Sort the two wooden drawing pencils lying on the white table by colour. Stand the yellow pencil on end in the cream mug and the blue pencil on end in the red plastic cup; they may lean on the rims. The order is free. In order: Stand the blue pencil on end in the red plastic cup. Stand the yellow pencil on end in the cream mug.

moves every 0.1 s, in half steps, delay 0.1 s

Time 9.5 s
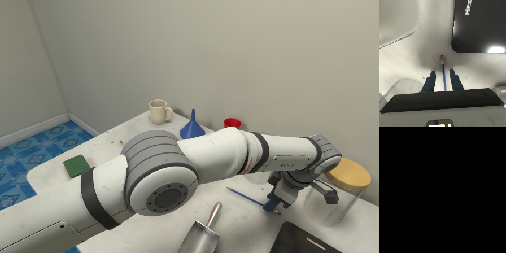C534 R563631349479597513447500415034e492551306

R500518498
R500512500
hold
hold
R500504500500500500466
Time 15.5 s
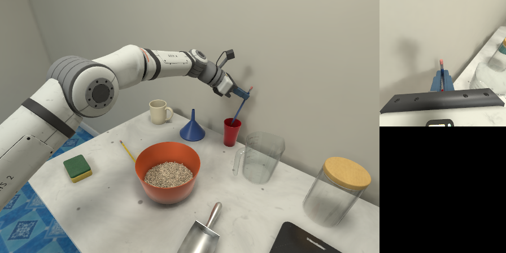C534 R555582426584553511513500401006e454535343

R496590501499498504500
R496574499499500504500
R496556499499500504500
R496538499
R498522500
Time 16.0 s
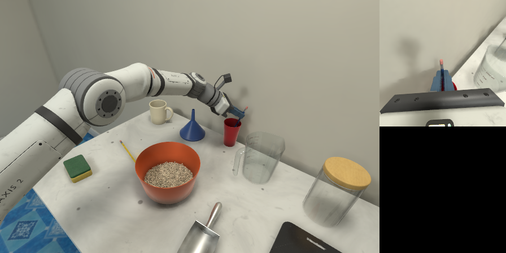C534 R554602426582556511513500401006e455542345

hold
R500504500
hold
hold
R500502500500500500528
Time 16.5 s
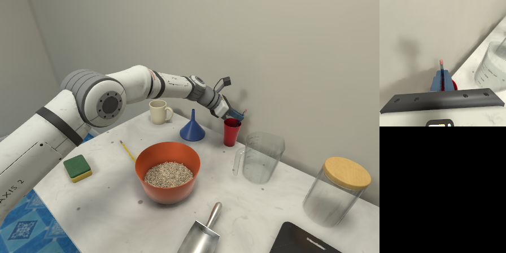C534 R554603426582556511513500401006e456543346

hold
hold
hold
hold
hold
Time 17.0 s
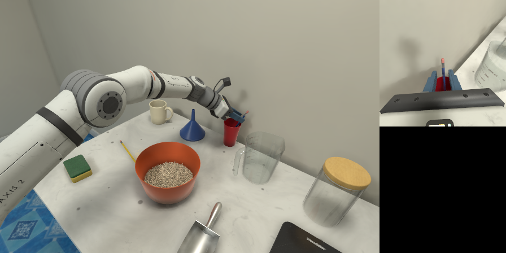C534 R554604426582556511513500401033e456543346

hold
hold
hold
hold
R482488496503500507500
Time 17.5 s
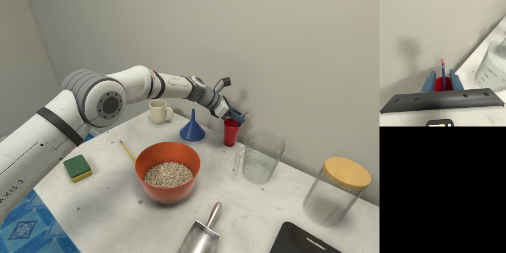C534 R554604426582556511513500401034e456543346

R461478492507500514500
R441472488513500523500
R430482485518500530500
R426488484519500535500
R423492486521502537500
